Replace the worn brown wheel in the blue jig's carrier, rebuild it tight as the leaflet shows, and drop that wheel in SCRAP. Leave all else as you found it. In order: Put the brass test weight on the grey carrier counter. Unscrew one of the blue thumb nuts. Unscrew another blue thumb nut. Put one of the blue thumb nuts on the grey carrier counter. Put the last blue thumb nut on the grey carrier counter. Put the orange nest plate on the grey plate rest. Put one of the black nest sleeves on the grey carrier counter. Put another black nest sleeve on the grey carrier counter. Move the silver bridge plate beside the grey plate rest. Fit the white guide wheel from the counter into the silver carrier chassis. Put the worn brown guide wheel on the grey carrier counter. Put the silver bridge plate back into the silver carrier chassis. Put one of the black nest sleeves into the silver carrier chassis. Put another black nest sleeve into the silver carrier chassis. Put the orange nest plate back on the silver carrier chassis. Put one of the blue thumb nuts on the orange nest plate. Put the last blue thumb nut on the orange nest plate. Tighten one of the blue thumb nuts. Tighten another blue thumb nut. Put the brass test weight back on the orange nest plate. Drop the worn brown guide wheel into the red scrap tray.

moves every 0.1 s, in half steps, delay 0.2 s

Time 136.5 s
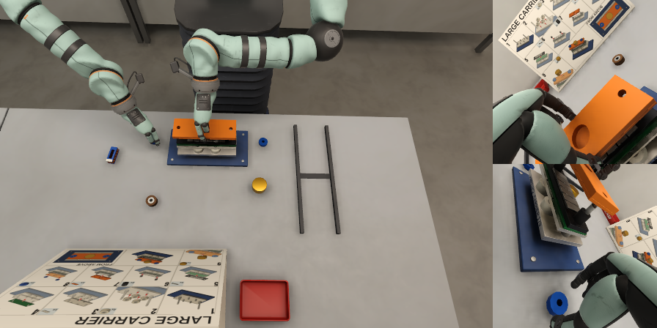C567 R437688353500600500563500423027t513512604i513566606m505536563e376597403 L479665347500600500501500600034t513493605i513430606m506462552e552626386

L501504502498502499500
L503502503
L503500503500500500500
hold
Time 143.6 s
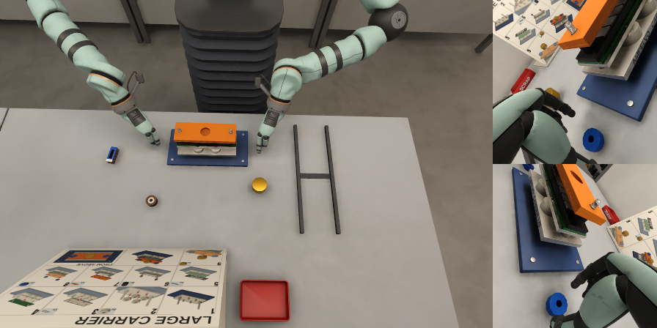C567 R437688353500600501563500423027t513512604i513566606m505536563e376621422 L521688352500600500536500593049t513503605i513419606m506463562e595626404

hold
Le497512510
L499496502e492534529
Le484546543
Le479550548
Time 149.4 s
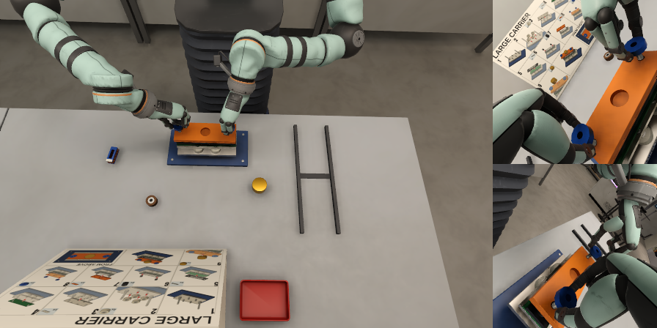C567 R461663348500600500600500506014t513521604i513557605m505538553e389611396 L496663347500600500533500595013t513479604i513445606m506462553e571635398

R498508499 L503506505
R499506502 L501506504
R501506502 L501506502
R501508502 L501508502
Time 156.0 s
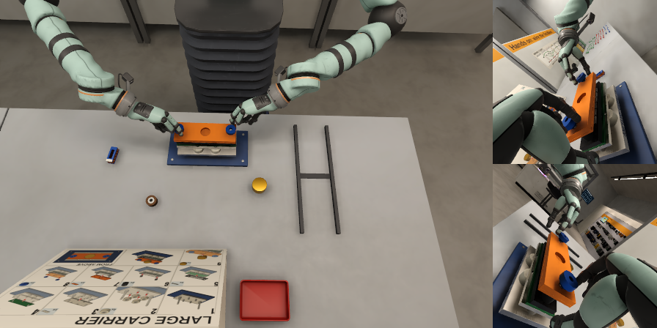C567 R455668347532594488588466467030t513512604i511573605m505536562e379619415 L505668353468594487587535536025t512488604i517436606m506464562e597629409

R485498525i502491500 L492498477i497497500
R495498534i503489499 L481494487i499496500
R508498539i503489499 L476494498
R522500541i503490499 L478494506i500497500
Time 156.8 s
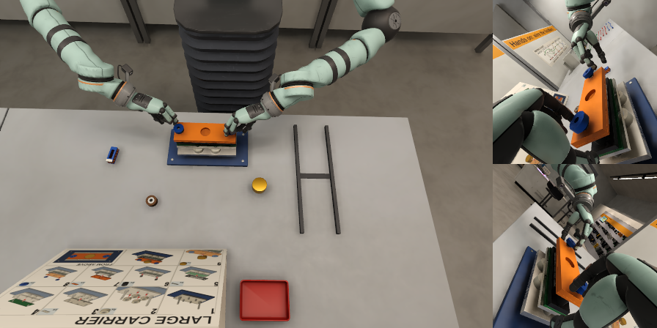C567 R454668354532594487588466466023t513512604i514559604m505536562e375618420 L500668348468594486586534537028t512488604i511430605m506464562e593629404

R511498476i499509501 L508500523i502507500
R501498471i498509501 L517500521i501508500
R491496473i498504500 L526500513i501510500
R485496479i498500500 L530498504i500510500
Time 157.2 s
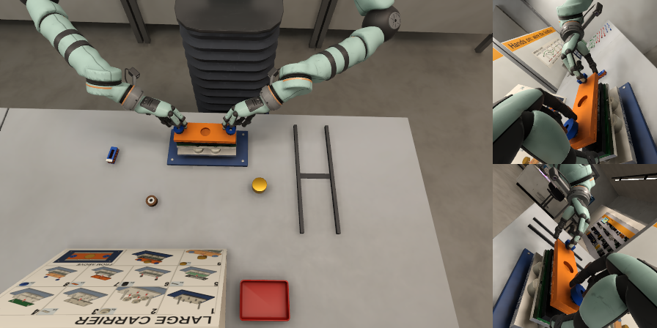C567 R459669351532594488588466467027t513512604i515567605m505536562e378620416 L500669352468594486586534537029t512488604i513428605m506464562e593631407

R480498491i498498500 L529498493i499510500
R477498500i499496500 L527500482i497510499
R478498506i499494500 L518502472
R479498515i501491500 L503500472i498499500
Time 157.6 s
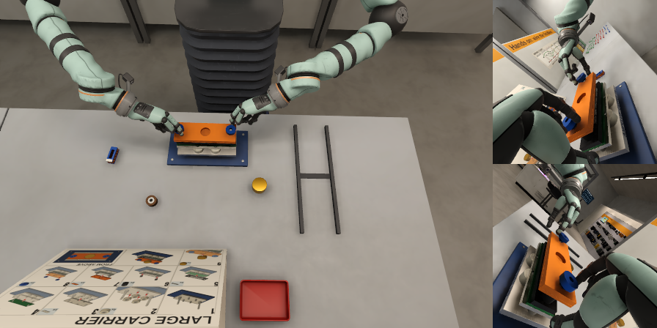C567 R455669347532594488588466467030t513512604i512573605m505536562e379620415 L505668353468594487587535536025t512488604i516437606m506464562e597629408

R485498527i502490500 L491496479i499495500
R493498535i502490500e485490517 L483494487
R509498537i503491500 L478496498i500495500
R523500539i503493500 L478494506i500495500
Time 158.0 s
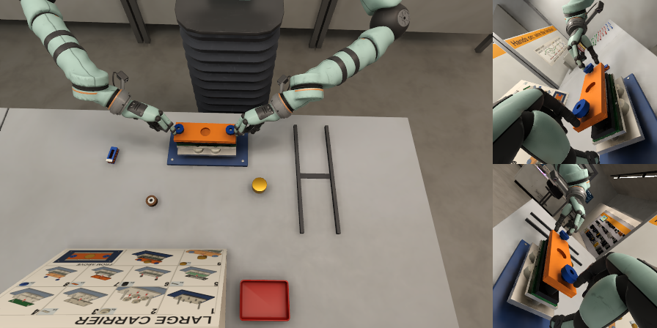C567 R451669348532594487587466465029t513512604i510570605m505536562e376619419 L505669346468594487586534537024t512488604i513437605m506464562e596627405

R531498523 L481494516
R532496504i501502500 L487496519i501498501
R527498493i500506501 L491498512i502502501
R521498483i499509501 Li502504501
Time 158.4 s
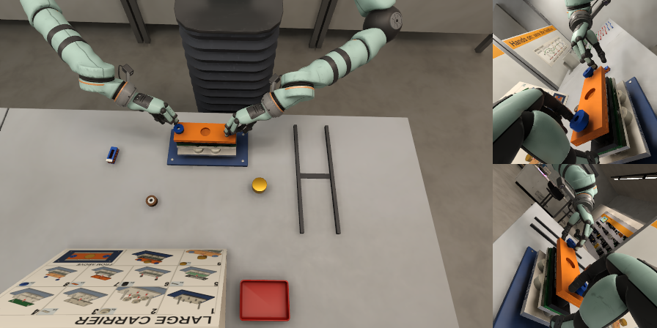C567 R455669354532594487588466466022t513512604i514557604m505536562e375618420 L500669347469594487586534537028t512488604i511430605m506464562e593629404

R512498476i498511501 Li501505500
R505498472i498511500 Li501505500
R501496480i498507500 Li501506499
Ri497502500
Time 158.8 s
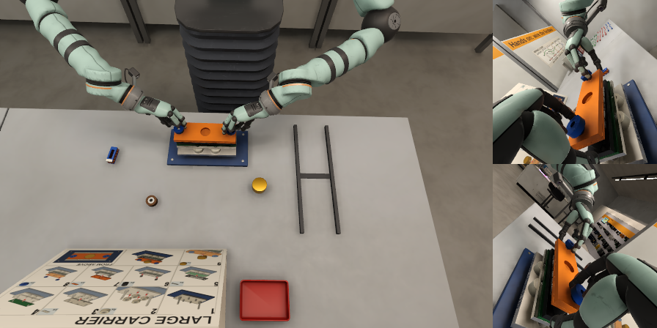C567 R459669351532594488588466467027t513512604i515567606m505536562e378619416 L499669348468594487586534537028t512488604i513430606m506464562e592629404

Ri499498500 Li500506499
Ri500496500 Li499506500
hold
Ri501496500
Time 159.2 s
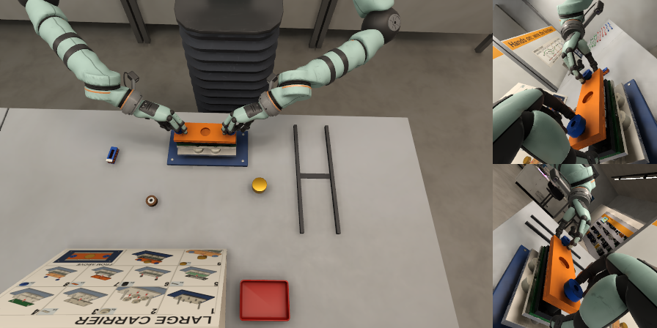C567 R458669349532594488588466467029t513512604i512570605m505536562e379619415 L499669348468594487586534537027t512488604i514432605m506464562e592629404

R497498497i501496500 L504496509i500507500
R488496491i501495500 L505496520
R482496491 L508496525
R476496496i500493499 L516498527i501510499
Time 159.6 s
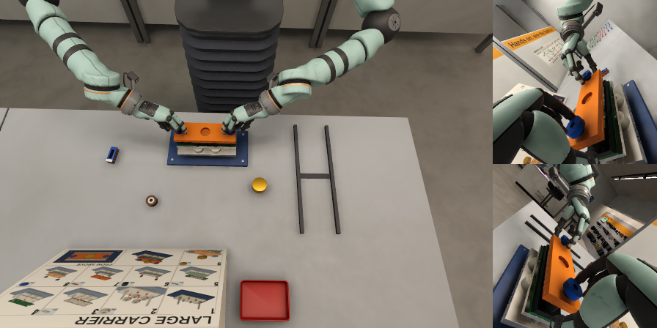C567 R458669348532594488588466467028t513512604i513569606m505536562e379620415 L499669349468594487586534537028t512488604i512431606m506464562e592630404

R474496505 L523498523i501512499
R479496517i500492499 L530496512i500513498
R488496524i501493500 L533498499i499512498
R497498528 L531498485
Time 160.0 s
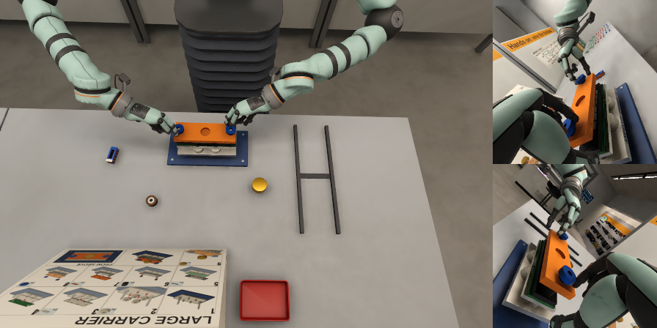C567 R452669347532594488588466466027t513512604i512567605m505536562e378619416 L501669354468594487587534536027t512488604i515433606m506464562e595630408

R507500527 L522498479i498502500
R515498523i501502500 L511498476i499494501
R520498518i501504500 L498498477i499492501
R525498509i500507501 L486498482i500493501
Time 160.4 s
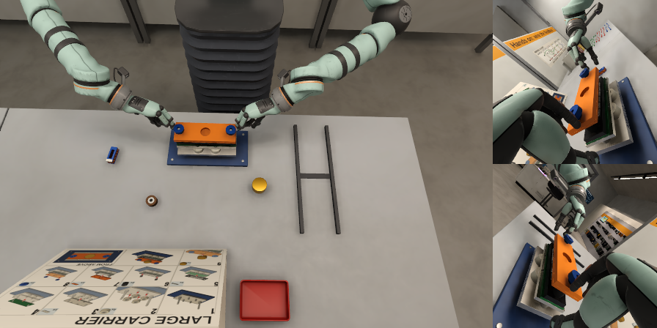C567 R452669352532594487588466466024t513512604i512560605m505536562e375618420 L506669350468594487586534537022t512488604i513442604m506464562e598627407

R527498499i500509501 L480498489
R526498488i499511501 L474498495i500493501
R518498478i498512501 L474498505i501491501
R507496475i498510500 L473496516
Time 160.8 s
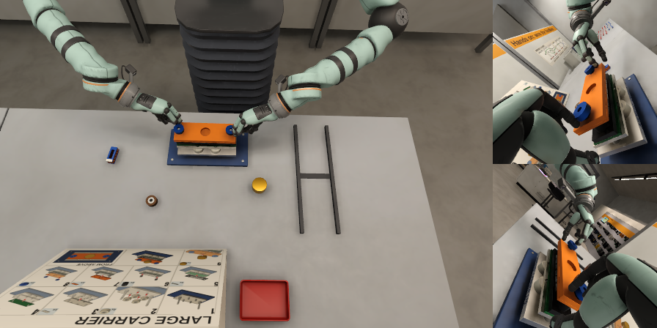C567 R457669354532594488588466467024t513512604i514560605m505536562e376619419 L504669346468594487586534537023t512488604i512439605m506464562e595627404

R495496478i498507500 L478496527i502495500
R486496484i499500500 L489496534i502499500
R482494491i500496500 L502496532i502502500
R480494497i501494500 L514496526i501504500
